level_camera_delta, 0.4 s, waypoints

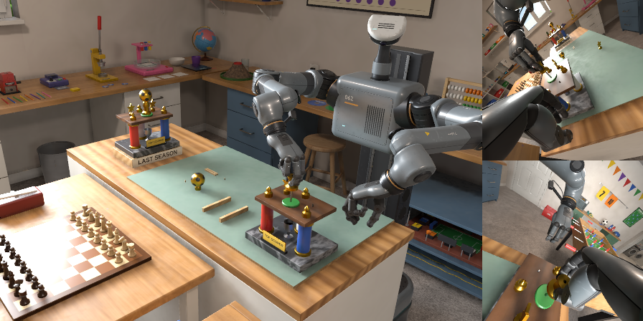R 157 561 1144, 6 100 -2, 49 -5 -87, 13, tips 17 31 123, 25 61 126, 6 59 124, -14 43 56. L 337 617 1021, 0 100 0, 84 0 -54, 22, tips 17 -28 123, 25 -66 125, 6 -66 124, -13 -40 67. Base. Camera 799, 1 40 91, 100 -2 0

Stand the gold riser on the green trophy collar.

R500502500501500501488t503520493i499487496m500492497r500500500 L499500500500499500499t500500500i500500500m500501500r500500500 B500500500
